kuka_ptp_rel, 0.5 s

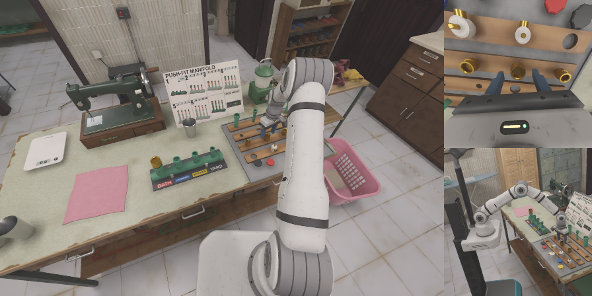R joints 7 55 83 0 42 -41, 677 -77 70, -1 0 -100, -55 84 1, 61. Torso joints 580. Camera -1 151 805, 62 1 -78, 1 -100 0

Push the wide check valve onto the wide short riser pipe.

PTP_REL {A1 -0.03, A2 2.81, A3 -0.78, A4 0.03, A5 -2.05, A6 0.00}
